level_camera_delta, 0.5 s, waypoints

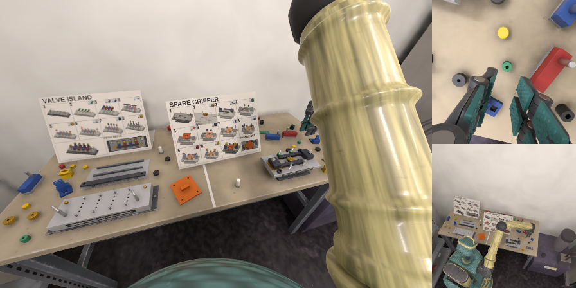R 483 415 637, 0 100 0, -24 0 97, 30. Base. Camera 503, 0 63 78, 100 0 0

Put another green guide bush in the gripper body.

R500566501500500500500 B500500500
